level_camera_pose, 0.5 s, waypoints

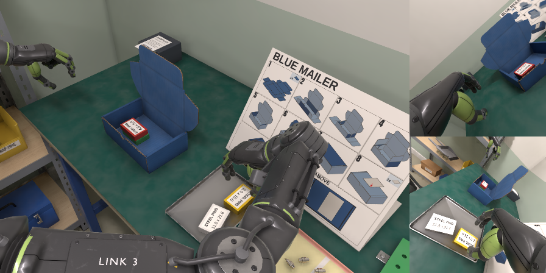R 82 625 507, -3 100 3, -71 -4 70, 54, tips 15 13 124, 24 81 125, 6 82 125, -10 40 66, -21 39 60. L -407 554 826, 31 93 20, -79 37 -49, 46, tips 15 -16 124, 24 -77 125, 6 -77 125, -10 -40 66, -21 -39 59. Base. Camera 1506, 0 69 73, 100 0 0
R521656377497600503429496570054t500500500i500500500m500500500r500500500l500500500 L398639457531593520421537451046t500500500i500500500m500500500r500500500l500500500 B500500500

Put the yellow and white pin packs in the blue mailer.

R520671377497600503429496570054t500501500i500501500 Lt501499501i500500499l500499500
